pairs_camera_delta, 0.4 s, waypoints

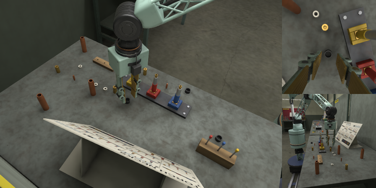R -54 2 838, -5 64 77, 83 -39 38, 44. Base. Camera 699, 6 -64 -76

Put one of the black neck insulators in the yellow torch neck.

position x=-1 y=+3 z=+5 rotation rx=-0.1 ry=-0.4 rz=+0.4 grip=+3 | base forward=+0 left=+1 turn_left=+0.1
